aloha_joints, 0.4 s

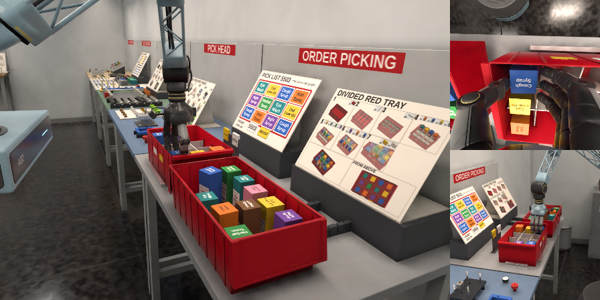R joints -9 48 41 110 -51 45 -16, 543 383 133, 2 -7 -100, -12 99 -7, 58, tips 0 -41 176, 30 39 179, 0 40 178, -30 37 178. Torso joints 629. Base. Camera 380 -726 508, 27 91 -31, 96 -28 2
[-0.157, 0.839, 0.714, 1.915, -0.887, 0.781, -0.280, 0.38, 0.000, -0.041, 0.176, 0.030, 0.039, 0.179, 0.000, 0.040, 0.178, -0.030, 0.037, 0.178, 0.629, 0.000, 0.000, 0.000]

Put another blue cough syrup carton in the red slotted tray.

[-0.142, 0.809, 0.737, 1.916, -0.856, 0.806, -0.303, 0.38, 0.000, -0.042, 0.176, 0.030, 0.039, 0.179, 0.000, 0.040, 0.178, -0.030, 0.039, 0.178, 0.629, 0.000, 0.000, 0.000]
